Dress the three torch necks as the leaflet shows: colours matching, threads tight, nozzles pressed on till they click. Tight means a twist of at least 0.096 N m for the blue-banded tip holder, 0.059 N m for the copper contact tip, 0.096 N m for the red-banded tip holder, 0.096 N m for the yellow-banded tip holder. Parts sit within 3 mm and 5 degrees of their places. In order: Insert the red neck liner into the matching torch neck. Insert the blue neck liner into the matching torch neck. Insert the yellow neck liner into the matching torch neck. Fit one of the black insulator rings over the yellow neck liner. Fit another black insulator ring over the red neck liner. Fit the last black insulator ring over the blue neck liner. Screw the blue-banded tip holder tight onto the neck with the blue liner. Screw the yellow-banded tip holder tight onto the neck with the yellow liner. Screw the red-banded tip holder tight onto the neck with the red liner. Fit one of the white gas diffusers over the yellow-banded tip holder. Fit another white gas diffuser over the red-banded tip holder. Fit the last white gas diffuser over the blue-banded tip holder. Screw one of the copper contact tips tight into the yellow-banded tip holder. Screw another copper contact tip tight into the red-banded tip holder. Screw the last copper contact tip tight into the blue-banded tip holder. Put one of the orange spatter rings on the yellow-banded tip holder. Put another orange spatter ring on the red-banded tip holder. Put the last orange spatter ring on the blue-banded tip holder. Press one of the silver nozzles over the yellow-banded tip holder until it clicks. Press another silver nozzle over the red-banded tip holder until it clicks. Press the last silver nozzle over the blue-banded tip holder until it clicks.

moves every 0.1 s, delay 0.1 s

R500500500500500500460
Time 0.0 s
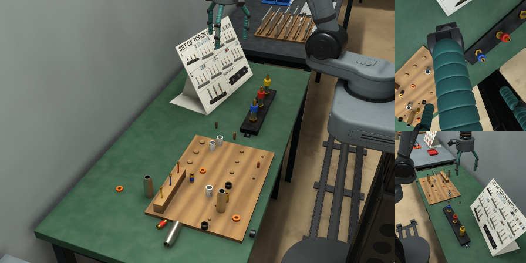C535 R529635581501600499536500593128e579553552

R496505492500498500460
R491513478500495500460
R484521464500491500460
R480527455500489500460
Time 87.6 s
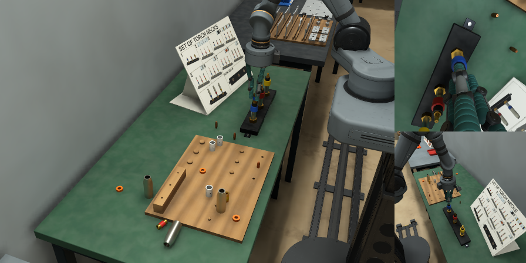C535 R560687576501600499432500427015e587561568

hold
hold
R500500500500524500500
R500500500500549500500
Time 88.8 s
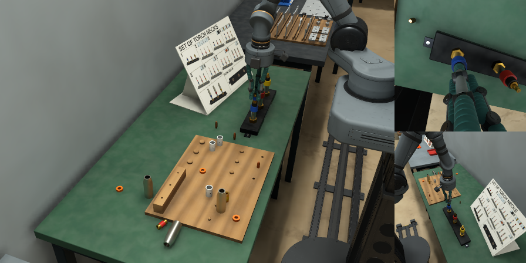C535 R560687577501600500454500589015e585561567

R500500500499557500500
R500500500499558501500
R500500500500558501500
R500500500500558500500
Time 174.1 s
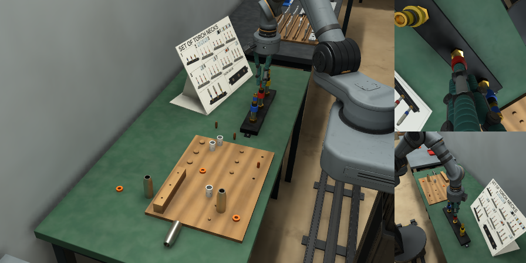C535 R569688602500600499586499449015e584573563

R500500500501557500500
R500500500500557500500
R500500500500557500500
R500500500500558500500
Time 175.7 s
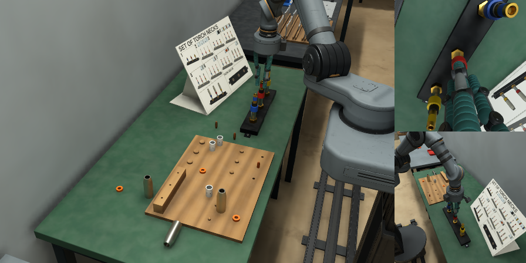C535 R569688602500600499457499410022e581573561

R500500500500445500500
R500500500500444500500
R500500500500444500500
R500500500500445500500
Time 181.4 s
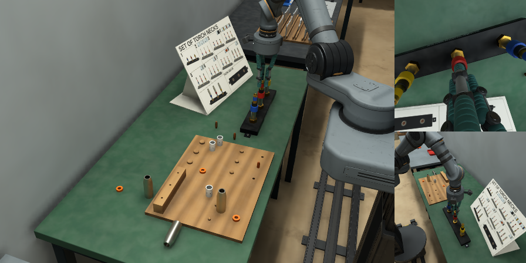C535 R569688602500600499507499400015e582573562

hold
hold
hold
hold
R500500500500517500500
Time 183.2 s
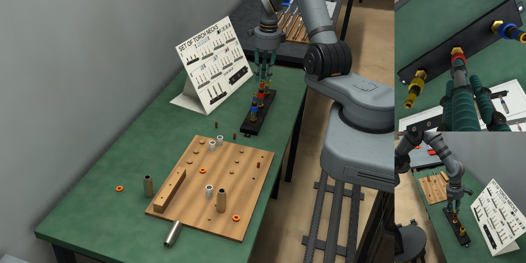C535 R569678601500600500485500401035e582567555

R484480477500460499500
R479500472499450499500
R476511469499445499500
R477514469499444500500
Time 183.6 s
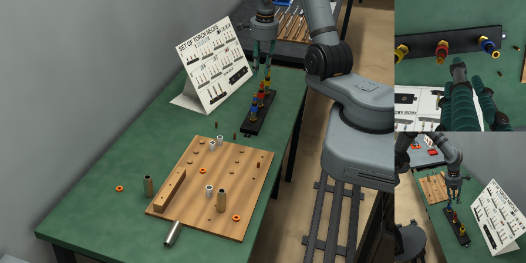C535 R561672591500600500547500412035e578562547

R478514468499444500500
R478513469499445500500
R477514469499445500500
R477514469499445500500
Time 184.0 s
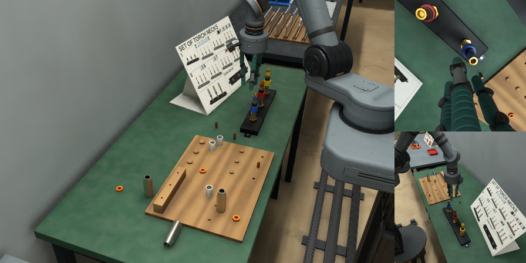C535 R552678577501600500598499478035e572561543

R477514469499445501500
R478514469500445501500
R478514470500446500500
R477514469499445500500
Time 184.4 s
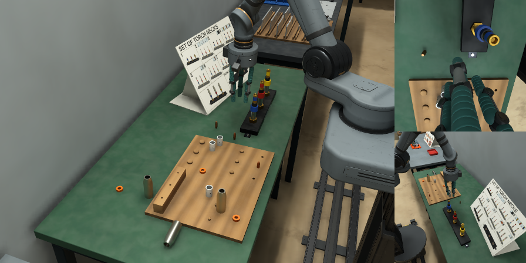C535 R542685564501600500581499559035e563562539

R477515469499445500500
R478515469499445500500
R479518470499447500500
R480521472500451501500
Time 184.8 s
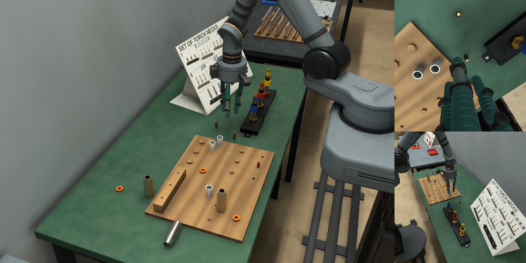C535 R532691550501600500510500599035e553567534

R485525480500464501500
R491526488499478500500
R496516495499490500500
R499505499500498501500
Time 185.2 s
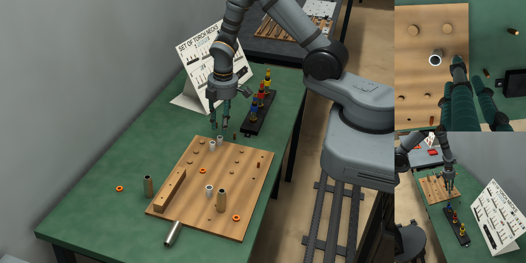C535 R526702542502600500463501593035e545573532

hold
hold
R500510501
R500520501
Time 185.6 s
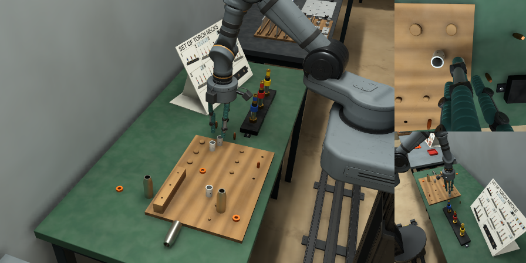C535 R526703542500600500462500593035e544575533

R500522501
R500518500
R500510500
R500503500500500501465
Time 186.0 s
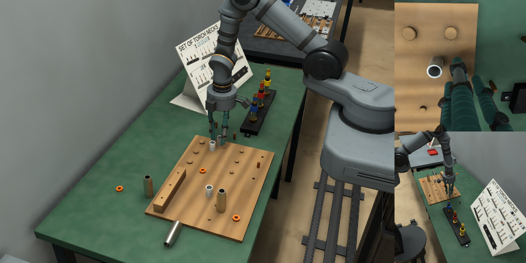C535 R526712542501600500463501593035e540581535

hold
hold
hold
hold
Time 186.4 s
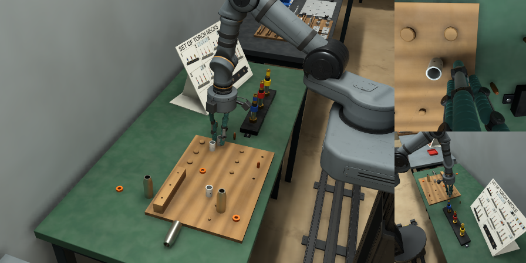C535 R526712542500600500463500593021e541581536

hold
hold
hold
R500484500
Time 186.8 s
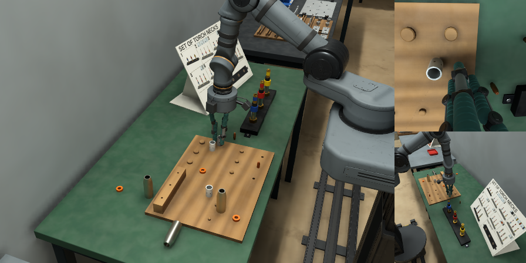C535 R526712542500600500463500593020e541581535

R501466501
R504452504
R508447511
R517456527
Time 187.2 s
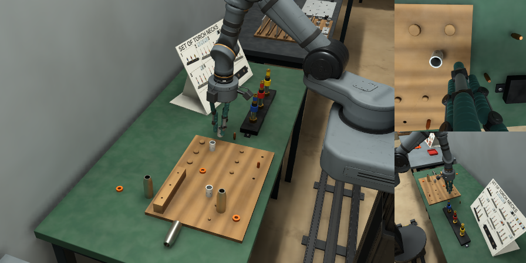C535 R527696544499600500462500593020e552566531

R527469542
R532480551
R534486555
R534489555
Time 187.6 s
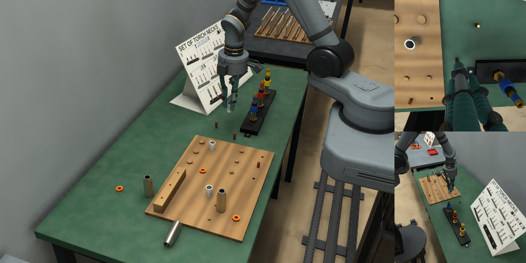C535 R538683562499600499462501593020e568562541

R534489554
R533489554
R533488553
R534488553
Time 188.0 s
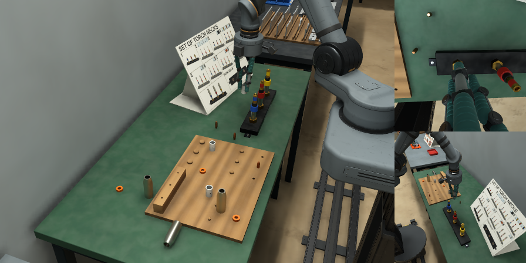C535 R553678586499600499462501593020e580565553

R533489553
R533489554
R533490554
R532493551
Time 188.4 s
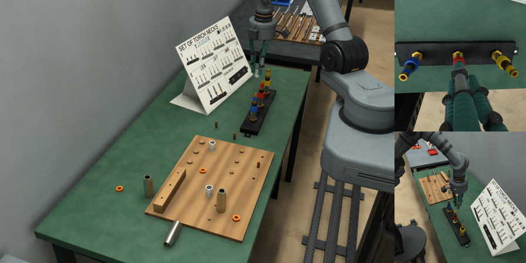C535 R567673609499600498463501593020e590571565

R529499547
R520510534
R510518519
R503514508
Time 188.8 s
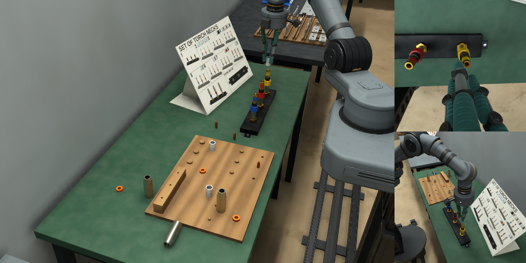C535 R578675627499600498463502593020e595583575

hold
R499500500
hold
hold
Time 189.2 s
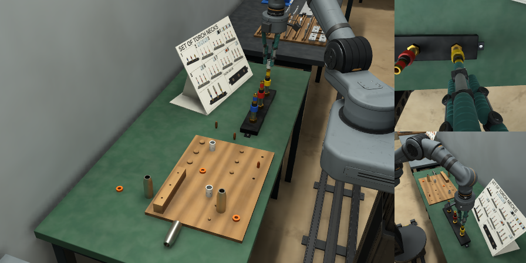C535 R579677628499600499463500593020e595583575

R499503500500500499500
R500506499
R500508500
R500507500
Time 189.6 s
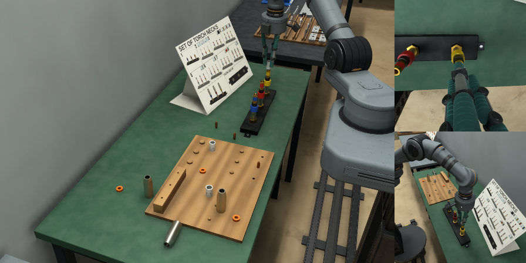C535 R579679628500600499462501593020e595584575

hold
R500501500
hold
hold
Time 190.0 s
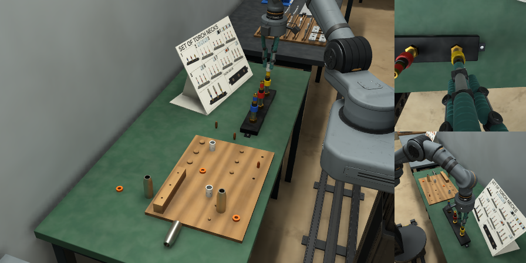C535 R579680628500600499463501593020e595584576

R500508500
R500516500
R500518500
R500515500
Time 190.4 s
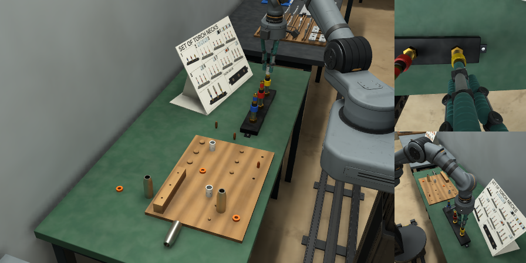C535 R579686628500600499463501593020e594587577

R500509500
R500502500500500500510
hold
hold
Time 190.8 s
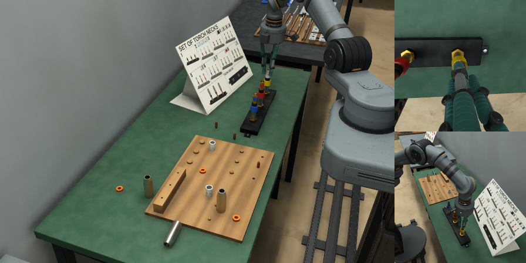C535 R579688628500600499463501593027e594588577

hold
R500500500
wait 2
R500484500500500500505
R499467498
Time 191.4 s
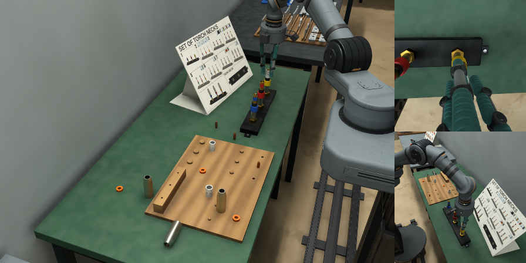C535 R579687628500600499463501593030e594587577

R495456489
R490458476500500500500
R482476459
R476497445
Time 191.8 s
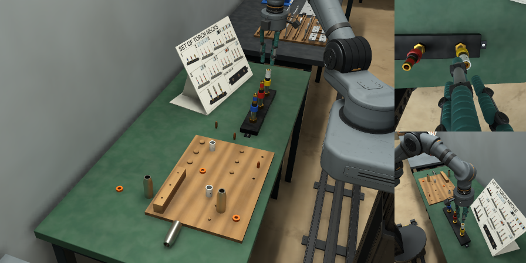C535 R576670621500600500463500593035e593572567

R474508440e488474468
R474510440
R476511440
R475511440
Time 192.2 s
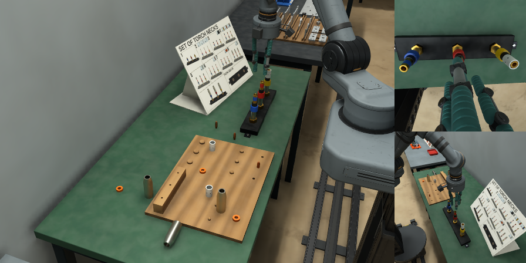C535 R565673595500600500463500593035e587562552

R474511440
R474511441
R475511441
R475510440
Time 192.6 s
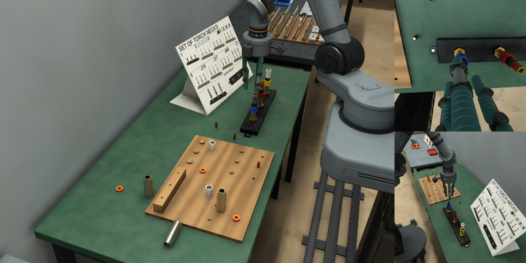C535 R554678569501600500463500593035e577558539

R475510440
R475511440
R475511441
R475511441
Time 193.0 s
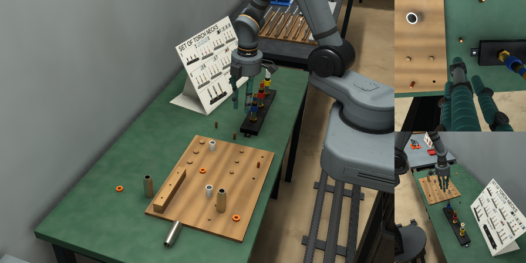C535 R543683542501600500463500593035e564557526

R475510441
R475510440
R475511440
R475511440
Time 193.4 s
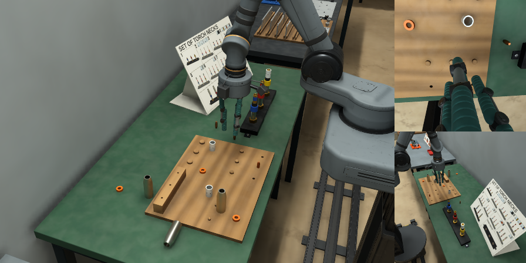C535 R532687516501600501463500593035e550559509

R475510441
R475511442
R476514445499500501500
R479518451
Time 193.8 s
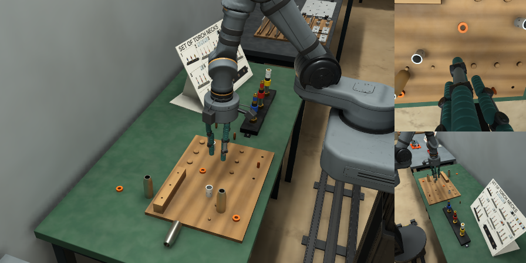C535 R521693490501600501463500593035e538564489

R486522466
R493524482
R497515494
hold
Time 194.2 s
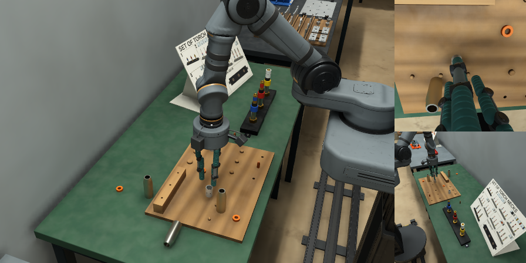C535 R516702477502600501463500593035e530571480

R500500501
hold
R500501500
R500508501
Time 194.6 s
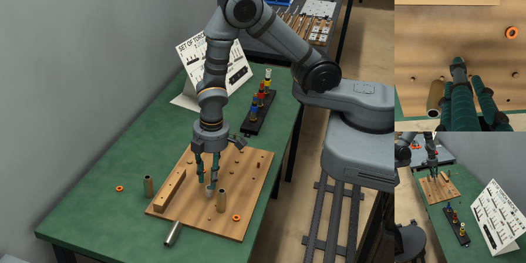C535 R516703477501600500463500593035e530571480

R500514501
R500515501
R500514500
R500513500
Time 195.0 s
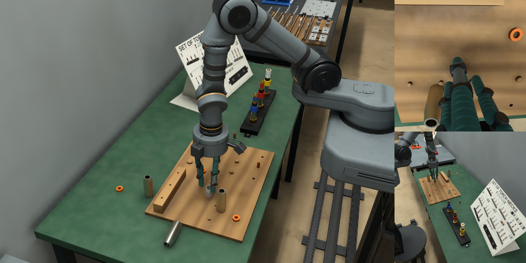C535 R516708478501600500463500593035e525577480

R500511500
R500506500
R500502500500500500465
R500500500
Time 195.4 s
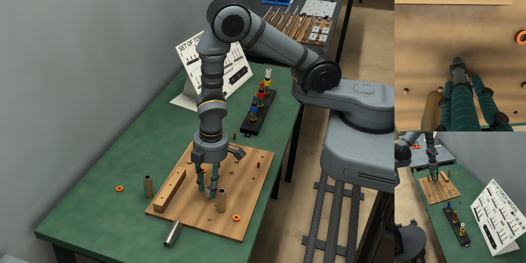C535 R516712478501600500463500593035e524580480

hold
hold
hold
hold
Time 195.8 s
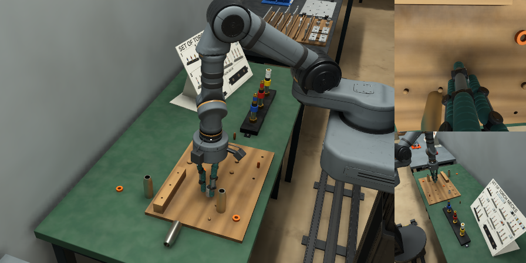C535 R516712478501600500463500593020e524579480

hold
hold
R501485504
R504471511
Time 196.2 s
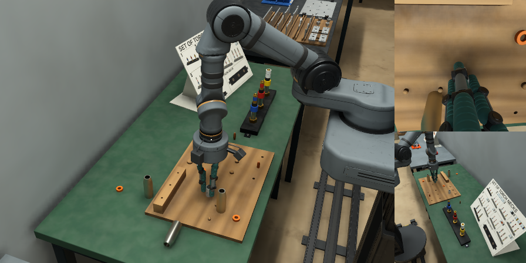C535 R516711478501600500463500593020e525577480

R513470529
R521476547
R524480556e531482550
R525482558e535485551
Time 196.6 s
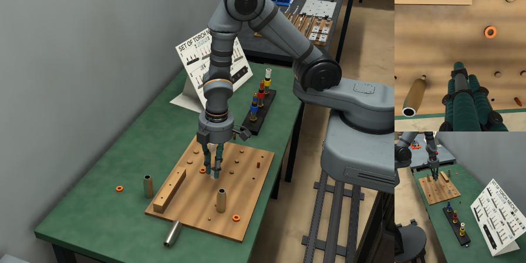C535 R522699493500600500463500593020e537566497

R526483557
R526482556
R525482557
R524483558
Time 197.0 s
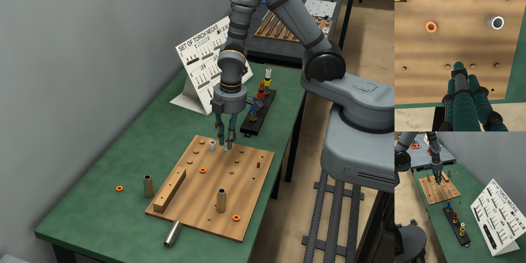C535 R533691518500600499463501593020e554560517

R525483558
R525482557
R525482557
R524482556
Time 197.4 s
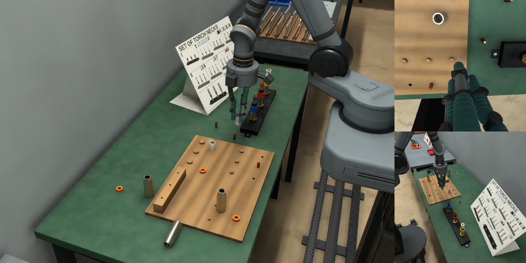C535 R544683543500600499463501593020e570557531

R524483557
R524483557
R525483557
R525482557
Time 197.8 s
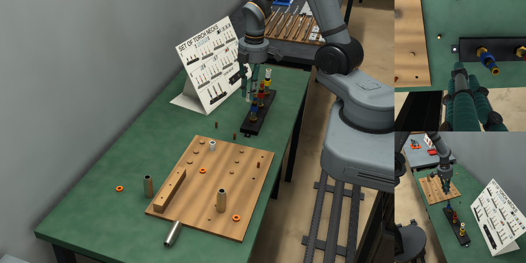C535 R554675568500600498463501593020e583557542

R525483557
R524485556
R522496551
R518509543
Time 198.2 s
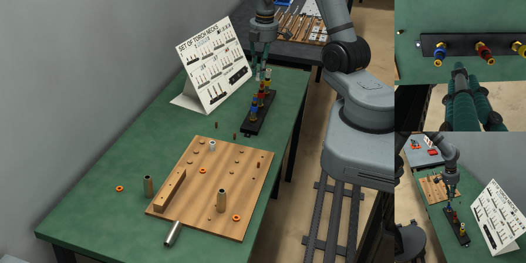C535 R565668592500600498463502593020e590562553

R510521527
R504526511
R500517502
hold
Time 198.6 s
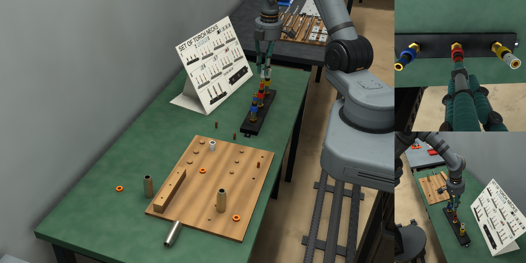C535 R570677602500600498463502593020e591568561

hold
hold
R499501499
hold
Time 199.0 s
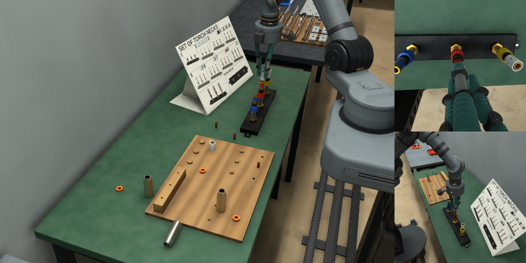C535 R569677602500600499463501593020e590567560

R499502499
R499505500
R500507500
R500508500
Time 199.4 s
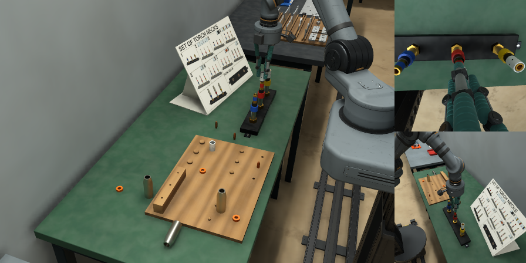C535 R569679602500600499463501593020e590568561

R500506500
hold
hold
hold
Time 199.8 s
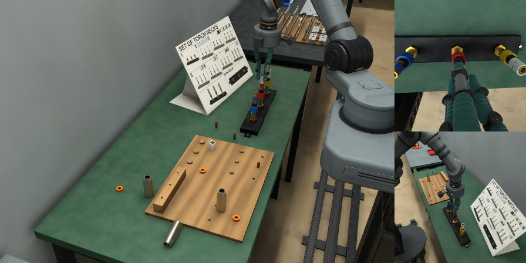C535 R569681602500600499463501593020e590569562

R500508500
R500516500
R500518500
R500515500
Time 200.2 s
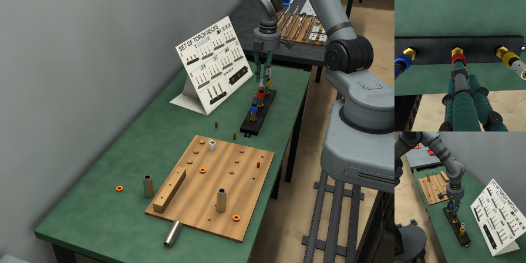C535 R569686602500600499463501593020e588572564

R500508500
R500502500500500500510
R500501500
hold
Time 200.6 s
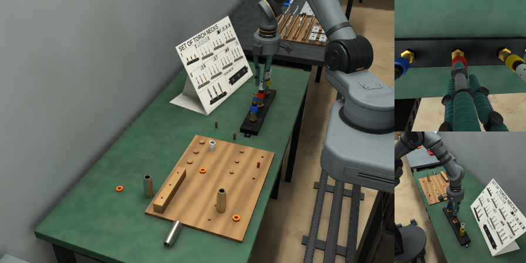C535 R569688602500600499463501593027e588573565

hold
hold
hold
R500484500500500500505
R499468499
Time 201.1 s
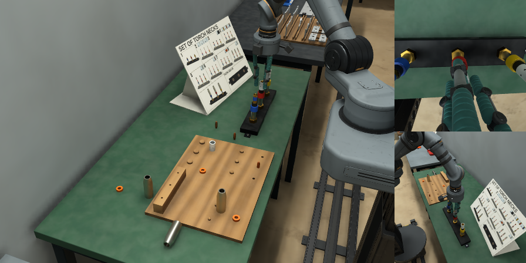C535 R569686602500600499463501593030e589571564

R494458492
R487459482
R476479468
R467504456
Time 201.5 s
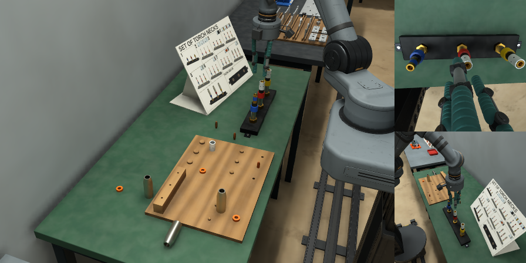C535 R564671594500600500463500593035e588562553

R463517451
R463519451
R464519451
R464519452
